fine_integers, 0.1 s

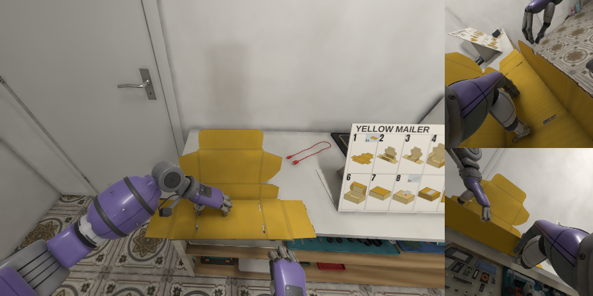R 315 -115 803, 62 0 -79, 78 -9 61, 3, tips 15 38 124, 21 56 125, 4 56 125, -12 56 122. L 445 62 777, 6 0 -100, -10 100 -1, 72, tips 12 -3 125, 19 -89 125, 4 -91 125, -13 -92 122. Base. Camera 171 6 1315, 75 6 -66, 8 -100 0
31451,-11505,80308,19268,17682,6710,285,1489,3779,12402,2106,5557,12527,394,5572,12503,-1238,5639,12169,44452,6193,77693,-1468,30744,-68,7157,1197,-338,12453,1920,-8874,12520,393,-9116,12491,-1256,-9238,12172,0,0,0

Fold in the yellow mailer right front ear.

31744,-14749,79010,21325,16986,5380,315,1498,3758,12402,2113,5561,12524,394,5586,12511,-1241,5730,12174,44085,6417,76409,-1428,30875,-7,7402,1490,-279,12496,2078,-9106,12555,396,-9100,12498,-1214,-9266,12171,-9,-12,0
